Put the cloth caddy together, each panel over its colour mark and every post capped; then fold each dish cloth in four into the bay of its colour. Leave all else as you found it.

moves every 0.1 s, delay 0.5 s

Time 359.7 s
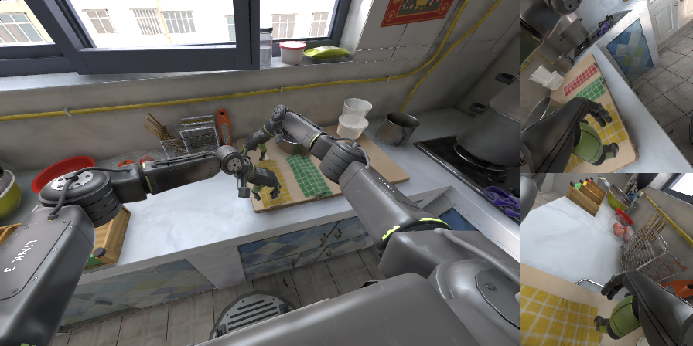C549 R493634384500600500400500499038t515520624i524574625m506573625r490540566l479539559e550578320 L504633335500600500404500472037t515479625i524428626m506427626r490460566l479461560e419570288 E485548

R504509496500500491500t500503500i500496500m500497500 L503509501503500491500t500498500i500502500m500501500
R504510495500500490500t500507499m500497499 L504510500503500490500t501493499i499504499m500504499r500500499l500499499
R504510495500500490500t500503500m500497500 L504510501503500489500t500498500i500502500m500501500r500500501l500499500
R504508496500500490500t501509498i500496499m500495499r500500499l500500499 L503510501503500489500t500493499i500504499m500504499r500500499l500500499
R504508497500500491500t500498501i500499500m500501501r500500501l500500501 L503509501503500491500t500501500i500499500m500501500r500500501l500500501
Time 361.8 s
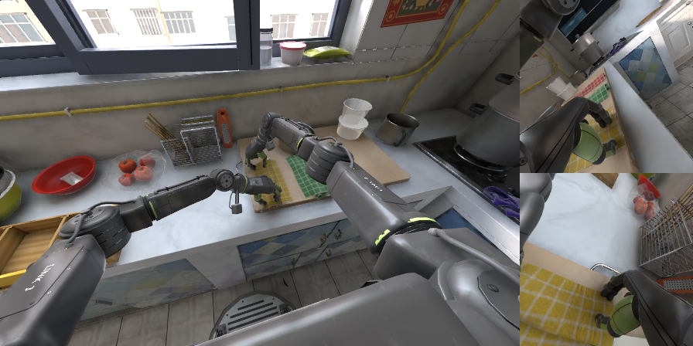C548 R497644383526597500403526499031t515524624i523569625m506570625r490540566l479539560e540577320 L508644337528596508408529473029t515474624i524430625m506430625r490460567l479461560e417588282 E485548

R499501498500500501500 L499503498500500501500t499505500
R498501498i501503501m500501500 L497503498500500502500
R498501497500500502500 L496503498499500502500
R496501496500500502500i501505501 L495502498499500502500t499507501
R496502496500500502500 L495502498499500502500
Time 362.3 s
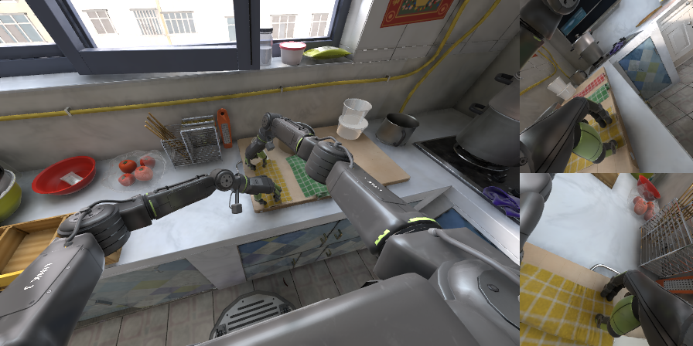C548 R497644383526597500403526499030t515524624i523568625m506569625r490540566l479539560e540577320 L508644337527596508408529473029t515475624i524430625m506430625r490460566l478461559e417588282 E485548

R495502496500500502500i500506500m500502500 L495502497499500503500t500508501
R496502497500500503500 L494502497499500503500t500508501
R496502497500500503500i500507501 L495502497499500504500
R497502497500500504500i501506501 L495503497499500505500
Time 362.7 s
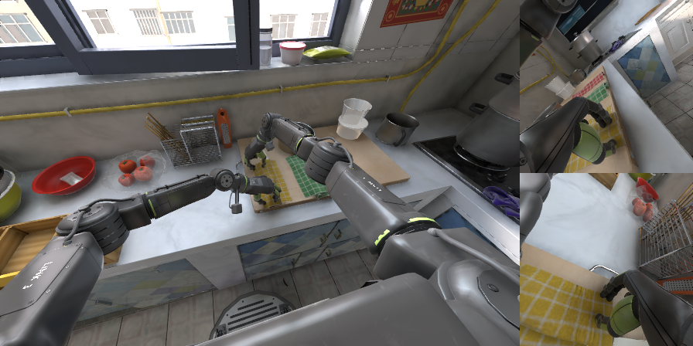C548 R496644383523597500403523499030t515524624i524567625m506569625r490540566l479539560e541578320 L507644337525597507407526473028t515474624i524430625m506430625r490460566l478461559e416587282 E485548

R497502497500500505500i501506501 L495503497499500505500t501507502
R498502496500500505500i501506501 L495503498498500505500t501500501i500501500m500501500r500500499
R497502496500500505500m501501501 L496503498498500505500t501494499i500504499m500503499r500500497l501500498
R497503497500500505500 L496504498498500505500t501492498i500505499m500505499
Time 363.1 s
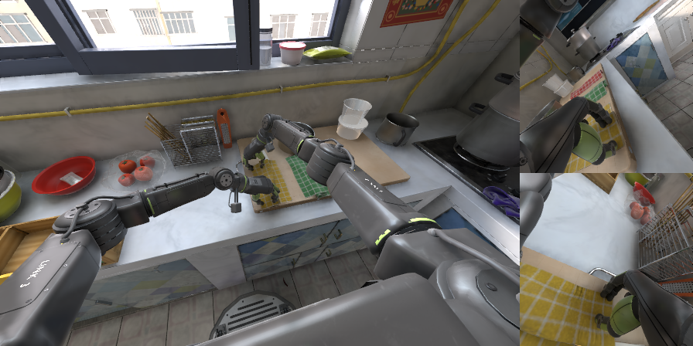C548 R494644382519598500402519499031t515524624i523569625m506570625r490540566l479539560e542579320 L505644337521597506406522473030t514476624i524430625m506430625r490460566l478461559e416585283 E485548

R497503497500500505500 L496503497498500505500t501496499r500500497l501500497
R497503496500500505500 L497502498499500505500t500500501i500501500m500501500r500500497
R498503496500500504500i501504501 L498501498499500505500t500503501r500500497l500500498
R498502497500500503500 L498501498i500500501r500499498l500499499
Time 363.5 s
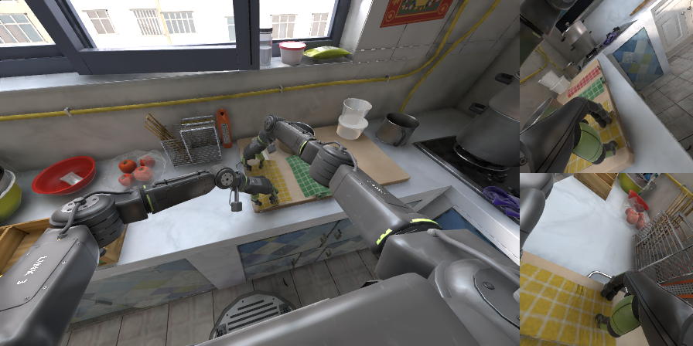C548 R493645382512599500401512499032t515524624i524570625m506571625r490540566l479539560e545581320 L504644336514599504405515472028t515474624i524431625m506430625r490460566l478461559e416582284 E485548

Rm499501500 L498501498499500502500m500500501r500499500
Ri500503501 Lt500503501l500500501
Ri500502501 L498502499r500500502
Ll500501502
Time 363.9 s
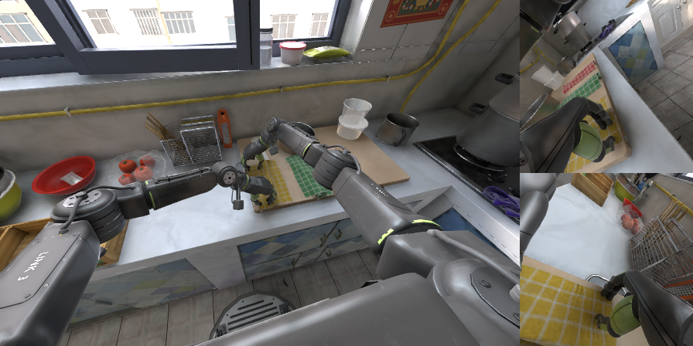C548 R491645381503600500400503499032t515524624i524571625m507570625r490540566l479539560e547583319 L502645336506600502404506472019t515468623i524434624m506434624r490460562l479461556e418579286 E485548

Lr500500502
Ri500502500
Rm500499500 L498501498l500500501
R499501498i500499500m501500500 L499500498r500500501
